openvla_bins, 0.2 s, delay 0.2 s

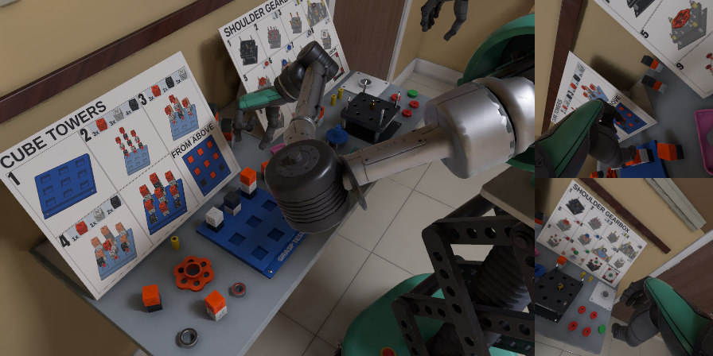R 410 -357 1042, -8 65 75, -74 -54 39, 40, tips 15 19 124, 21 74 125, 4 74 125, -12 75 122, -27 77 109. L -36 -82 924, -20 88 44, 92 32 -23, 25, tips 15 -19 124, 15 -74 126, 7 -43 74, -10 -40 64, -21 -39 59. Camera 1519, 1 -70 -71

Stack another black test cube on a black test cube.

128 128 128 128 128 128 107 128 128 128 128 128 128 128 128 128 128 128 128 128 128 128 111 111 152 141 117 119 68 128 128 128 128 128 128 128 128 128 128 128 128 128 128 128
